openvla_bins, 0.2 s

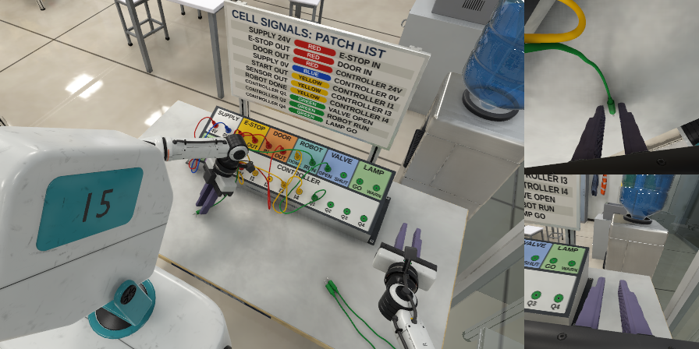R 389 150 912, 44 -44 79, 89 37 -29, 23. L -195 106 1131, -47 71 53, 45 70 -55, 23. Base. Camera 981, 0 -62 -79

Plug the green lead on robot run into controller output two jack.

128 128 128 128 128 128 47 127 131 132 128 128 128 46 128 128 128
